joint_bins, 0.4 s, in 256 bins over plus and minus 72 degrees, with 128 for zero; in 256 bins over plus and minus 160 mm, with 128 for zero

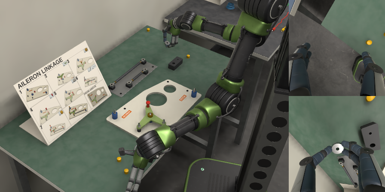R joints 17 -14 103 -29 -38 -137, 465 -373 98, 28 -11 -95, -69 66 -28, 22, tips 0 -20 145, 12 19 147, -12 19 146. L joints 53 10 85 30 -104 44, 412 564 108, 23 24 -94, 16 -97 -20, 126, tips 0 75 145, 12 -74 147, -12 -74 147. Torso joints 845. Base. Camera 196 1389 1270, 16 -73 -66, -97 -24 2

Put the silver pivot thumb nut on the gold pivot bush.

100 119 136 117 129 141 14 128 128 128 128 128 128 128 128 128 128 128 128 128 128 128 255 128 128 128 128 128 128 128 128 128 128 128 128 128
